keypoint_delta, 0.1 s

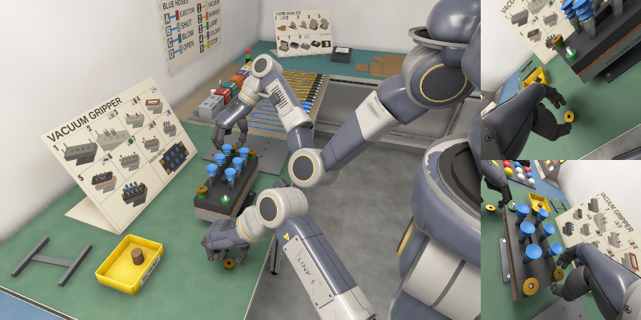R -24 475 747, 0 100 0, -91 0 -41, 36, tips 15 22 124, 23 72 125, 6 72 125, -9 40 66, -22 39 60. L -26 568 434, 0 100 0, 92 0 -39, 36, tips 16 -21 124, 24 -72 126, 6 -73 125, -10 -40 66, -21 -39 60. Base. Camera 1411, 0 57 82, 100 0 0

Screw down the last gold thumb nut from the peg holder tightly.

R500499499505499502497500498t500500500i501500500m500500500r500500500l501500500 L500500500505500498496500501t500500500i500500500m500500500r500500500l500500500
